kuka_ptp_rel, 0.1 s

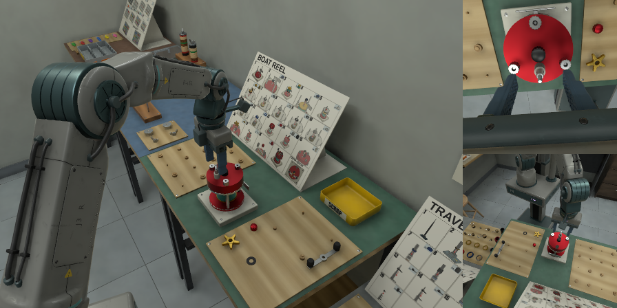R joints -57 36 -11 82 7 63 33, 432 442 157, -1 -1 -100, 21 -98 1, 57. Torso joints 480. Camera 266 -257 731, 23 76 -61, 94 -33 -5

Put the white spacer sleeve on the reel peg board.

PTP_REL {A1 0.06, A2 0.60, A3 0.13, A4 0.60, A5 0.09, A6 -1.16, A7 -0.05}
GRIP(26.6)
